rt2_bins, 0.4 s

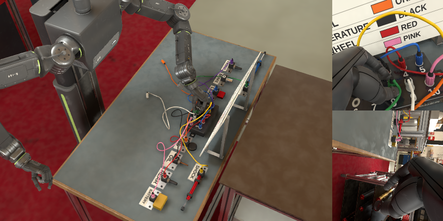R 156 -555 120, 44 -55 -71, 78 62 0, 12, tips 13 22 105, 13 57 105, 6 36 62, -8 34 56, -18 33 50. L 515 88 62, 3 -40 -92, -98 -17 4, 2, tips 13 -28 105, 14 -49 106, 6 -37 55, -8 -35 48, -18 -35 44. Base. Camera 900 -896 1381, -31 55 -78, 89 46 -3

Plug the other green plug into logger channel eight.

0 128 128 130 128 128 128 215 128 128 128 128 128 128 128 128 128 128 128 128 128 128 128 127 132 130 90 119 141 255 128 128 128 128 128 128 128 128 128 128 128 128 128 128 128 128 128 128
